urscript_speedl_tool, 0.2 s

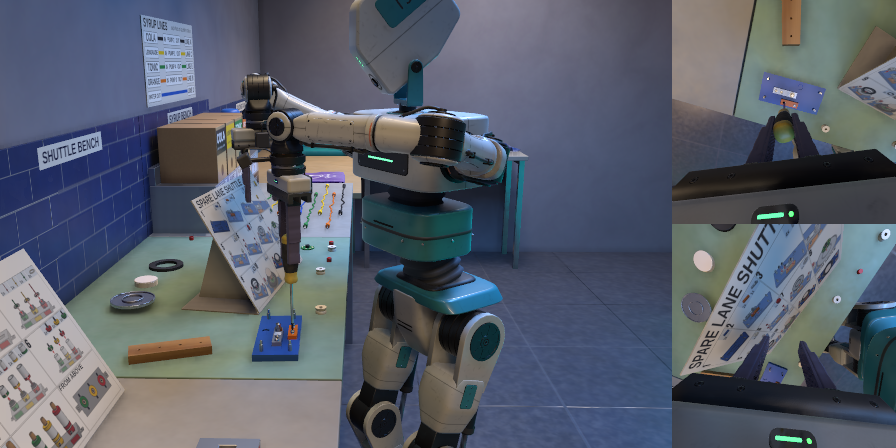R -183 316 1540, 0 100 -1, 96 0 28, 54. L -94 374 1237, 0 100 0, -41 0 91, 29. Base. Camera 565, 0 24 97, 100 1 0

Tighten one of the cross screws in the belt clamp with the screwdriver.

speedl(in_tool([0.000, 0.000, 0.000, 0.00, 0.00, 0.00]), a=5) # right
rq_move(147) # right
speedl(in_tool([0.000, -0.005, -0.001, 0.00, 0.02, -2.12]), a=5) # left
rq_move(255) # left
set_base([0.000, 0.000, 0.00])
